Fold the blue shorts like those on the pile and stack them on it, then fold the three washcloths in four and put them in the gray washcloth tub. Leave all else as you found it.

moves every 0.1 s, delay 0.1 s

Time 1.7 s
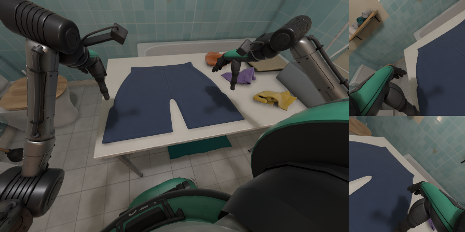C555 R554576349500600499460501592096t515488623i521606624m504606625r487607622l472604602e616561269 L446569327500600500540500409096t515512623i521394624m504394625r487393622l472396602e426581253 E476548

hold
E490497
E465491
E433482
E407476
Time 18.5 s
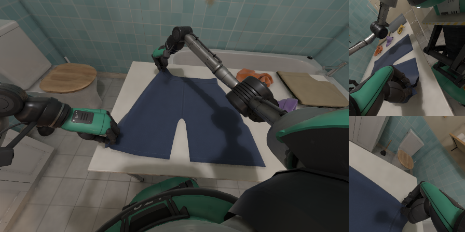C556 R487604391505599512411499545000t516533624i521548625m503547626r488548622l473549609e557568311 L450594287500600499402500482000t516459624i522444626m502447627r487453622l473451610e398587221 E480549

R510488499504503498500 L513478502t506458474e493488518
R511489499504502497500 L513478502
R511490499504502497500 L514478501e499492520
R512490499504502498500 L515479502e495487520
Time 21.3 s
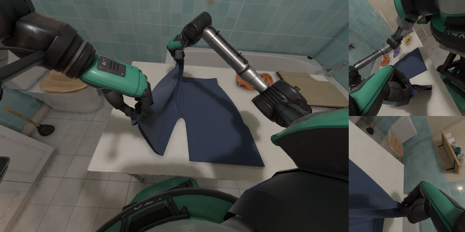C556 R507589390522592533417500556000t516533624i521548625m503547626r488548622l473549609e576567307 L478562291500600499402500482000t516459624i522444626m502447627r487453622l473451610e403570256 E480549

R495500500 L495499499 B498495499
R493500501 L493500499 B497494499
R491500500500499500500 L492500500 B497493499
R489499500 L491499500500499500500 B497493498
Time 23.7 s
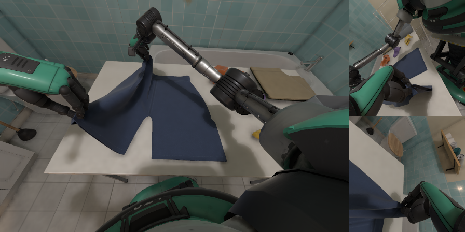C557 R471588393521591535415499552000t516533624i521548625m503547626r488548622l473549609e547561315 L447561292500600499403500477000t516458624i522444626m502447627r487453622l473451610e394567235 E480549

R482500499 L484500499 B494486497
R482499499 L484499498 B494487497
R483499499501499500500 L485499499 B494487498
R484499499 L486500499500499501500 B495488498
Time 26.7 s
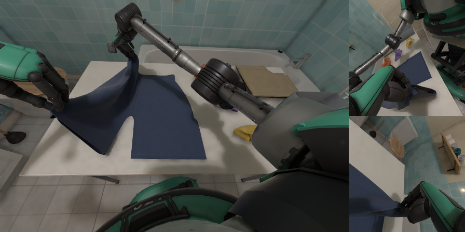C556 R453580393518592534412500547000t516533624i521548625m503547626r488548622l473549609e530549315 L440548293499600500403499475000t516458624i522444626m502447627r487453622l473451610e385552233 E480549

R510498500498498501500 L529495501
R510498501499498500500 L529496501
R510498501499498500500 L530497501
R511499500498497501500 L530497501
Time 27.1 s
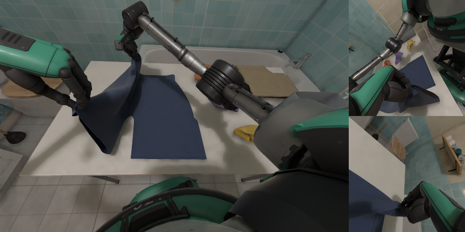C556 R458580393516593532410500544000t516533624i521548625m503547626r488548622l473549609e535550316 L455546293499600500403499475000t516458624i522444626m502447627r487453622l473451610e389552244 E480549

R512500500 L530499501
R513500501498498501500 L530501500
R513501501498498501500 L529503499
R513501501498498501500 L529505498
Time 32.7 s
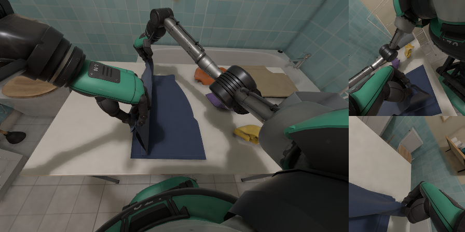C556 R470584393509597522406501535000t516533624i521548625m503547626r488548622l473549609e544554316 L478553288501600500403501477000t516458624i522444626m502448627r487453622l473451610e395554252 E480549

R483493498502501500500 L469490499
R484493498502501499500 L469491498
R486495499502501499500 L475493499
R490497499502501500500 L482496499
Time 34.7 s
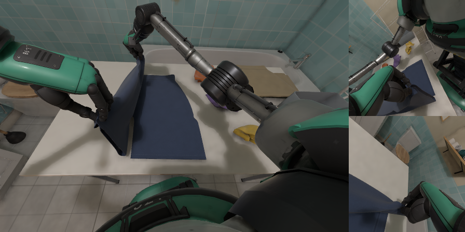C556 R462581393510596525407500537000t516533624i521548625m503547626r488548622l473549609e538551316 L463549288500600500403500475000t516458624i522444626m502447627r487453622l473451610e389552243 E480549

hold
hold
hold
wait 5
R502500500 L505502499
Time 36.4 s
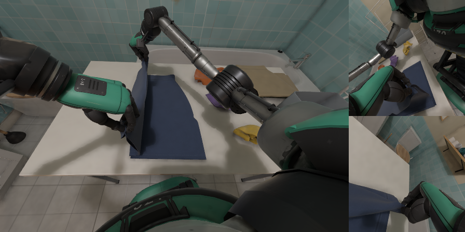C556 R469584393509597523407500536000t516533624i521548625m503547626r488548622l473549609e544554316 L476561286500600500403500477000t516458624i522444626m502448627r487453622l473451610e394558246 E480549

R512507501 L521517499
R512506500499499501500 L521517499
R513507500 L521517499
R512507501499499500500 L521517499
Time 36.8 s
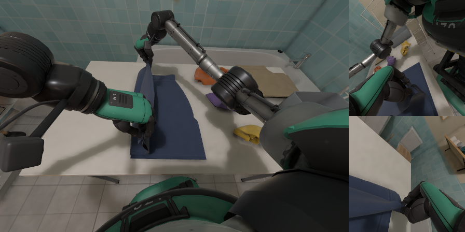C556 R474587393508597521406500535000t516533624i521548625m503547626r488548622l473549609e548556316 L485569286499600500403499477000t516458624i522444626m502448627r487453622l473451610e398562249 E480549

R512508501499499500500 L521517500501501500500
R512509500499498500500 L521518500
R512508501499498500500 L520518499
R511509501498499501500 L519519499
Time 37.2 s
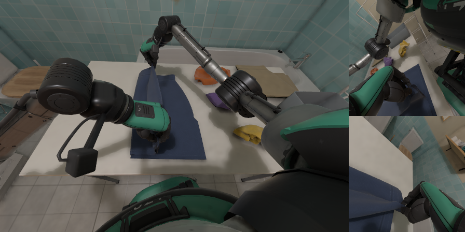C556 R479591393508598520406500533000t516533624i521549625m503547626r488548622l473549609e552558315 L494577286499600500402499478000t516458624i522444626m502448627r487453622l473451610e404566252 E480549

R510509500498499501500 L519519499500501499500
R510510500 L518520499
R510510501499499500500 L518520499
R510510501498499500500 L518521499
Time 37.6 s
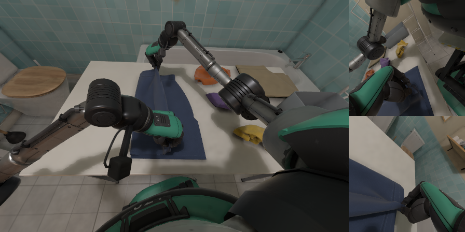C556 R483594393506598518405500532000t516533624i521549625m503547626r488548622l473549609e554559314 L501584286500600500402500479000t516458624i522444626m502448627r487453622l473451610e407570253 E480549

R509510501498499501500 L518521499500501500500
R508512500498498501500 L516522499
R508513501 L516522499
R508513501499499500500 L515522499
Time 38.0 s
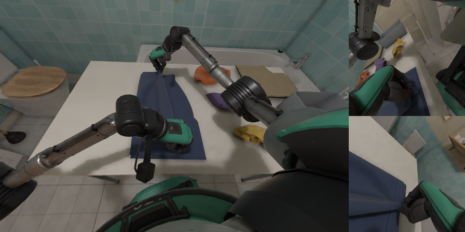C556 R487600394505599515405500530000t516533624i521549625m503547626r488548622l473549609e555561314 L510595286499600500402499480000t516458624i522444626m502448627r487453622l473451610e414574253 E480549

R508513501499499500500 L514521499
R507511500499499500500 L511518499
R505509500 L509513498
R502505500 L504507499
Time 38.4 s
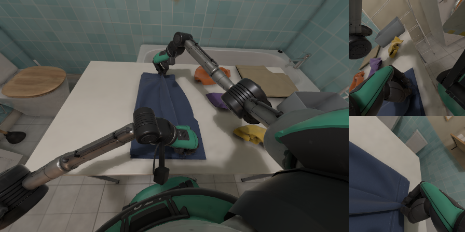C556 R491605394505599514404500529000t516533624i521549625m503547626r488548622l473549609e556562313 L515604286499600500402499480000t516458624i522444626m502448627r487453622l473451610e417577252 E480549

L501502499
hold
hold
R501500500t504537482i497480490m502492495r499503500l498503501 L502500500t504464479i498520490m503512493r500497501l498497501
R503500501t501514495i500505501m500511500r498516502l496515503 L504500500t501491495i499500498m501493499r499483503l498487503
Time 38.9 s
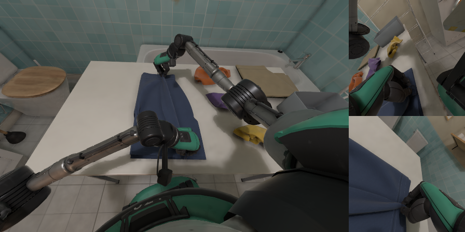C556 R491606394505599514404501529000t516533624i521548625m503547626r488548622l473549609e556562313 L516605286500600500402500480000t516458624i521444626m502448627r487453622l473451610e417578252 E480549

R506500501499500501500t499483501i500530502m500532501r498533501l497532502 L505500500500499500500t499525502i499478501m500472500r499468502l497470502
R507500500t499471501i500536500m499534501r499532500l502531500 L507500500t498538501i499473501m499468499r500464499l502467499
R507500500500499500500t499464501i499530498m500525499r501519499 L508500501t499540500i500471499m500474498r501476498l502475497
R507500500t500482500i499516498m500514498r502512498l502512497 L507499501501499499500t500520498i500485498m500487498r501488498l502487497
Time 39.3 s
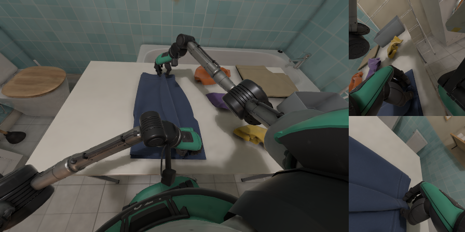C556 R493606394504599513404500529037t515522625i522573627m504575627r485576623l469578612e557563313 L518605286500600500402500479036t515476626i521426627m504424627r486423624l470424612e419578253 E480549

R507500500t500495499m500506498l501508498 L507499501t500505499i500494499m500496499l501494498
R507500500i500502500 L507499500500499500500
R507500500t500501500 L507500500
R507501500 L507500501500499500500t500499500
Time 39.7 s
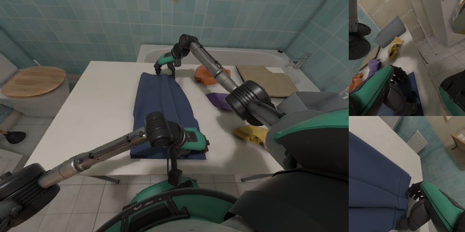C556 R496606394504599513404500528069t515505624i521588625m504588625r487588622l472589609e559563312 L521605286500600500402500478069t515495624i521411625m504412625r487412622l473412609e422579254 E480549

R506501500 L506500501
R504500500 L504500500
hold
hold
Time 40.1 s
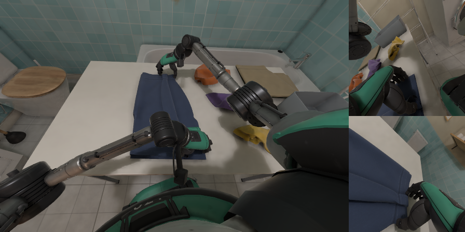C556 R498607394504599513404500528069t515505624i521588625m504588625r487588622l473590609e561563312 L523605287500600500403500477068t515495624i521412625m504412625r487412622l473412610e424579255 E480549

hold
R503501499499500501500 L503501501500499500500
R506503498498500501500 L507502501500498500500
R510503498497500501500 L511502502500497500500
R512501498 L514501503500497500500
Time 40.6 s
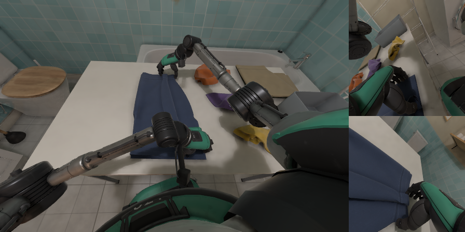C556 R500608393503599511404500528068t515505624i521588625m504588625r487588622l473590609e562564311 L526605287500600500403500475068t515495624i521412625m504412625r487412622l473412610e427580256 E480549

R514500498 L515500502
R514500499 L515500501500499500500
R514500500 L516500501500498500500
R514499500 L516500501
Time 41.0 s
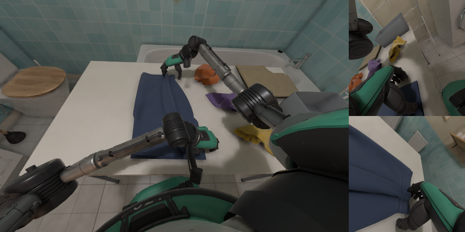C556 R505608393503599510404500528069t515505624i521588625m504589625r487588622l473590609e565564311 L531606288500600500404500473068t515495624i521412625m504412625r487411622l473412610e431580257 E480549

R514499500 L516499501500499500500
R514499500 L516499501500498500500
R515500500 L517499501
R515499500 L517499501501498499500
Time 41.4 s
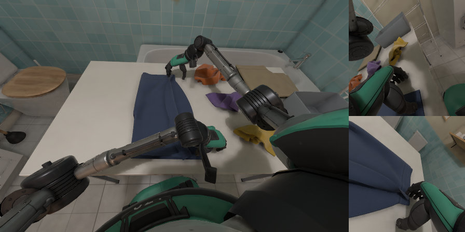C556 R511608393502599510404500528069t515505624i521589625m504589625r487588622l473590609e569564310 L538606288500600499405500470068t515495624i521412625m504412625r487411622l473412610e438580259 E480549

R514499501 L516499501e511496506
R511498500 L513499501500498500500e509493509
R508496500 L510497502e506492510
R506493500 L508494502e504491510
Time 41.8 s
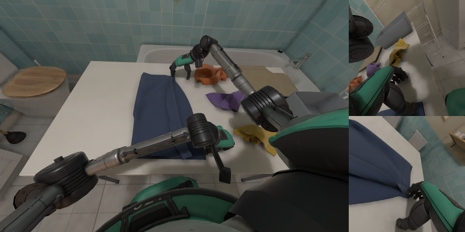C556 R517607393502599510404500528069t515505624i521589625m504589625r487588622l473590609e572564309 L545606289500600500405500468068t515495624i521412625m504412625r487411622l473412610e443579262 E480549

R504487500 L506490501500499500500e502487513
R503484500 L504486501e499483515
R502485500 L502487500e498485513
R501487500 L501490500500499500500e498489509
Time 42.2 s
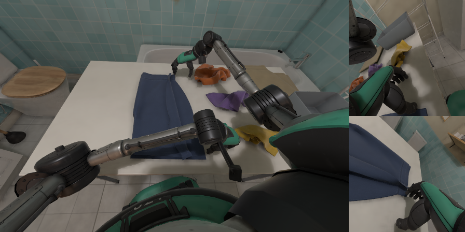C556 R519602393503599510404500528069t515505624i521589625m504589625r487588622l473590609e574563309 L548602290500600500406500466068t515495624i521412625m504412625r487411622l473412610e444573267 E480549

R501493500 L500495500e499494504
hold
hold
hold
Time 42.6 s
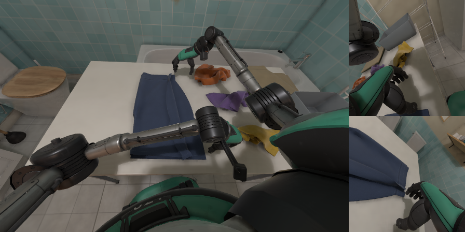C556 R519599393502599510404500528069t515505624i521589625m504589625r487588622l473590609e574562309 L548599290500600500406500466068t515495624i521412625m504412625r487411622l473412610e444570270 E480549

hold
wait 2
R499496497 L492494500500499500500e491492505
R498492494499500499500 L483488501500498500500e481485508
R497487490498500498500 L473482502500497500500e473487505
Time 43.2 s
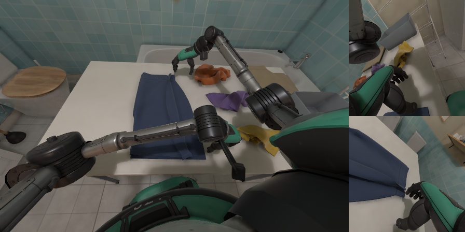C556 R519598393503599510404500528069t515505624i521589625m504589625r487588622l473590609e574562309 L546598290500600500406500465068t515495624i521412625m504412625r487411622l473412610e442569271 E480549

R496485487498499498500 L466479503500495500500e470491499
R495486485498498498500 L461480503500494500500e467494495
R494489484497498498500 L460481504500495500500
R493494482497499498500 L460487505500494501500
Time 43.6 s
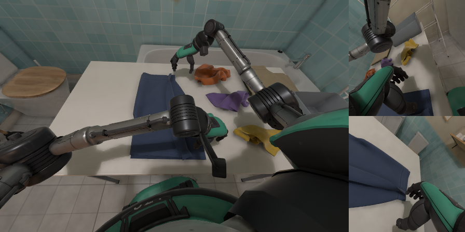C556 R517593387506600507404504526069t515505624i521589625m504589625r487588622l473590609e576561309 L531589291501600500409501458068t515495624i521412625m504412625r487411622l473412610e430565271 E480549

R492497480498498497500 L460491505500492501500e470502484
R491499476498497497500e507501496 L458494505499491500500e469504479
R489500473498497497500 L456494505499491500500e467501478
R487501470498498497500 L455495505500490501500e466496477
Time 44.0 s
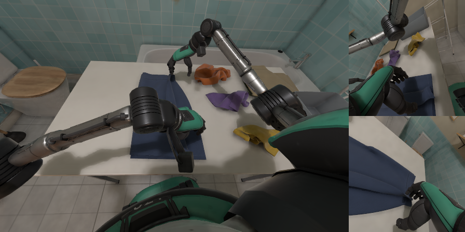C556 R513592376510599504403509522069t515505624i521589625m504589625r487588622l473590609e579562307 L511585294501600500416501446068t515495624i521412625m504412625r487411622l473412610e412564261 E480549

R485502467498497497500 L455496505500490501500
R485501466498497497500 L454496506499490501500
R484502466497497497500 L454497506499490501500
R484503467497497497500 L455497506500490500500
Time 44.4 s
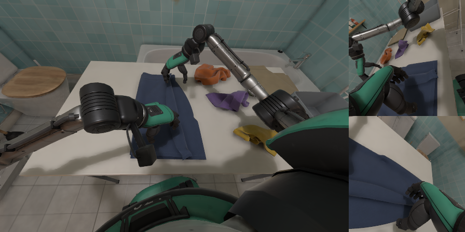C556 R507592363514599502403513519069t515505624i521589625m504589625r487588622l473590609e581564305 L493583296500600500424501435068t515495624i521412625m504412625r487411622l473412610e401562253 E480549

R485502469498497497500 L456497507500490500500
R487502471498497497500 L456498508499490500500
R488503475498497497500 L458498508499490501500
R490504481498498497500 L459499509500490501500
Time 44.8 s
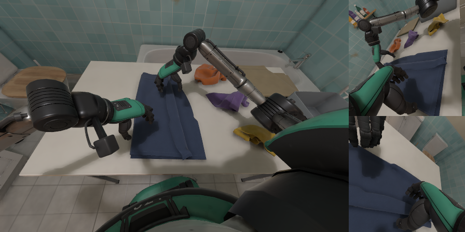C556 R501594349519598500403519513069t515505624i521589625m504589625r487588622l473590609e580567304 L472582299501600500436500423068t515495624i521412625m504412625r487411622l473412610e388557236 E480549

R493504485498498497500 L461499510500490500500
R496504491498497498500 L463500511500489500500
R498506497498497498500 L465500511500488500500
R499510499499498498500 L467502512500486501500
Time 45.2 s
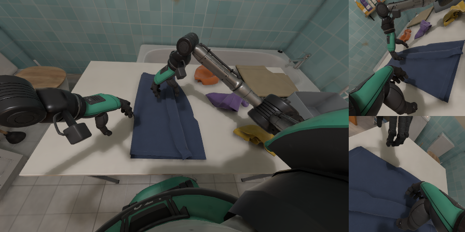C556 R499595345522598498403522509069t515505624i521589625m504589625r487588622l473590609e579568304 L458582303501600500447501415068t515495624i521412625m504412625r487411622l473412610e384553228 E480549

R499513500500499498500 L468503514500485501500
R500515500500499499500 L470504514500485500500
R500516500500498499500 L472504514500486500500
R500514500 L478504512500488501500
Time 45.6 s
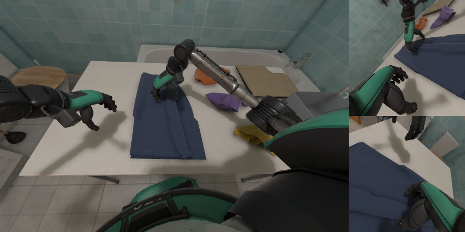C556 R499601345525597498403525507069t515505624i521589625m504589625r487588622l473590609e578569304 L444583309501600500466500406068t515495624i521412625m504412625r487411622l473412610e381550223 E480549

R500511500500499499500 L485503509500491501500
R500506500 L492501505
L497500502500499500500
L500500500
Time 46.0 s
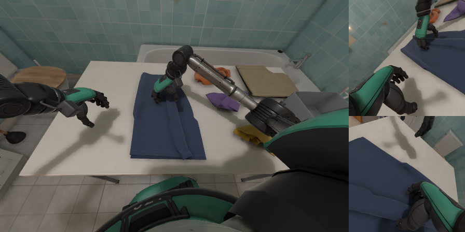C556 R499605345526597498404526506069t515505624i521589625m504589625r487588622l473590609e577570303 L438584312500600500477500403068t515495624i521412625m504412625r487411622l473412610e381550222 E480549

hold
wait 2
R503500499
R507500497
R510500496
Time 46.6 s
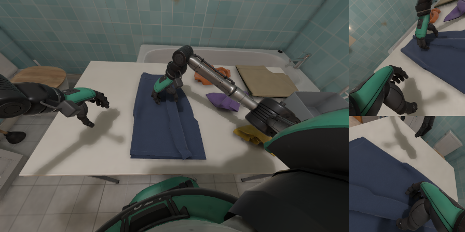C556 R499605345526597498404526506069t515505624i521589625m504589625r487588622l473590609e578570303 L438584312500600500477500403068t515495624i521412625m504412625r487411622l473412610e381550222 E480549

R513500495
R515501495
R515501495
R515500495
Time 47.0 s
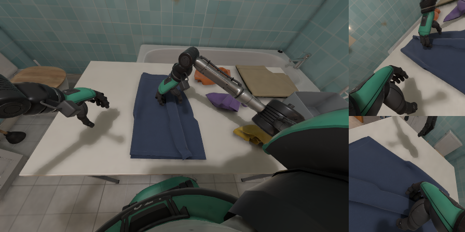C556 R504605343526597498404526506069t515505624i521589625m504589625r487588622l473590609e583569300 L438584312500600500476500403068t515495624i521412625m504412625r487411622l473412610e381550222 E480549

R515499495
R514500495
R515500496
R515500496
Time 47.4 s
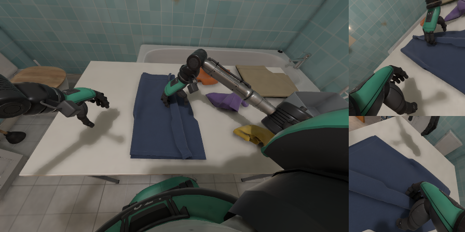C556 R510605340525597498403526506069t515505624i521589625m504589625r487588622l473590609e589568297 L438584312500600500476500403068t515495624i521412625m504412625r487411622l473412610e381550222 E480549

R515499495
R515499495
R515500496
R515500496
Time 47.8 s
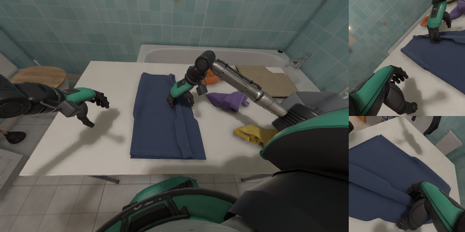C556 R517605339525597498403526506069t515505624i521589625m504589625r487588622l473590609e595566294 L438584312500600500477500403068t515495624i521412625m504412625r487411622l473412610e381550222 E480549

R515500496
R515500496
R516499496
R516499496
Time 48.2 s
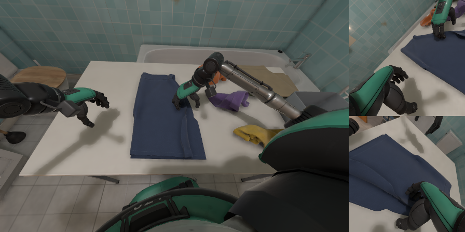C556 R523605337526597498404526506069t515505624i521589625m504589625r487588622l473590609e601563291 L438584312500600500477500403068t515495624i521412625m504412625r487411622l473412610e381550222 E480549

R515500496
R515500496500500499500
R515499497
R514498497
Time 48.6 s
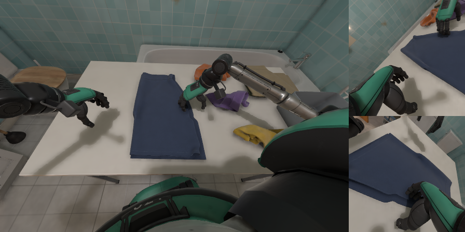C556 R531605335526597499404526506069t515505624i521589625m504589625r487588622l473590609e608557287 L438584312500600500477500403068t515495624i521412625m504412625r487411622l473412610e381550222 E480549

R513496497
R512493497
R511491497
R509491498
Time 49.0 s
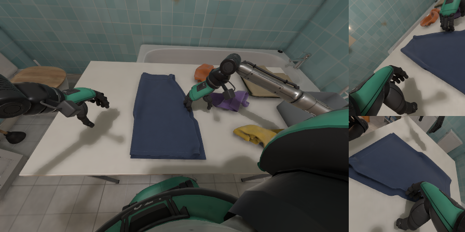C556 R536603334526597499404526506069t515505624i521589625m504589625r487588622l473590609e613552284 L438584312500600500477500403068t515495624i521412625m504412625r487411622l473412610e381550222 E480549

R506492499
R503495499
hold
hold
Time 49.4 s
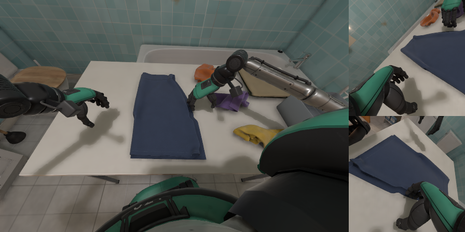C556 R538600333526597499404526506069t515505624i521589625m504589625r487588622l473590609e614549284 L438584312500600500477500403068t515495624i521412625m504412625r487411622l473412610e381550222 E480549

hold
R498497500500504501500t500505500i500495500m500495500r500495500l500495500 L503499502500499500500t500494500i500506500m500505500r500504500l499502500
R496494500501508502500 L506500506500499501500l499502500
R495491500502512502500t500505500i500495500m500495500r500495500l500495500e505488498 L510500509500499501500i500506500m500505500r500504500l499501499
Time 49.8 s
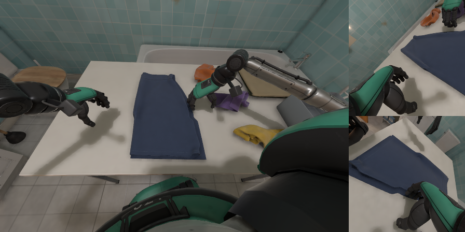C556 R538600333525597498404525510064t515507624i521586625m504586625r487586622l473587609e614549284 L439584313500600500477500403062t515492624i521415625m504414625r487413622l473415610e381551223 E480549

R493490500503516503500t500505500i500495500m500495500r500496500 L513500511500498501500t500499500i500501500m500500501r500505500l499499499
R492490500503517503500t500510500i500495500m500497500l500498500 L513500513501498502500t500490500i500505500m500502500l499500498
R492492499502517503500t500501500i500498500 L514502512501498502500t500498500i500502500m500502500r500502500l499494498
R492492500503518503500t500507500i500496500m500498500 L513502511t500493500i500504500m500503500r500501500l500499498
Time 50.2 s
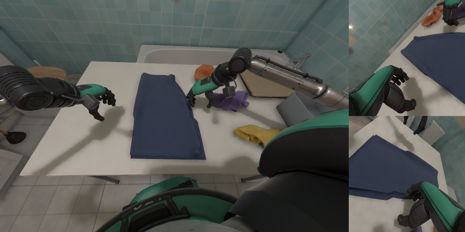C556 R535596333521598496408521532050t515515624i521580625m504581625r487581622l473583609e616544283 L444585318498600500480500402051t515485624i521420625m504417625r487419622l473418611e385554230 E480549

R493494500503518503500t500497500i500501500m500499500 L513502511500498501500t500503500i500499500l500500499e507503518
R492495500503518503500i500501500 L513502510500498502500
R492496500503518503500 L513502510501498502500
R492497500503517503500 L513502509
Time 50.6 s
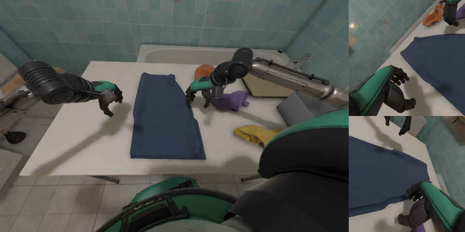C556 R531593333515599495421515560051t515514624i521580625m504580625r487581622l473583609e617543282 L451586323496600501483500401052t515486624i521420625m504419625r487419622l473417609e389557240 E480549

R492499499502517503500 L512503509500498501500
R492501499503518502500 L512505508
R491503500504518501500 L512507508501499501500
R491504500504518501500 L512509507501499501500
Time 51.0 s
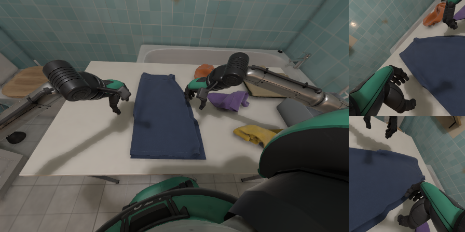C556 R527594333511599496439510579052t515513624i521580625m504580625r487581622l473583609e615550282 L456588327494600501485500401052t515487624i521420625m504419625r487419622l472417609e394559246 E480549

R491505500503518501500 L512511507500498501500
R492507500503518501500 L512514507500498501500
R491509500504517501500 L512515506
R491510499504517500500 L511516506501499501500
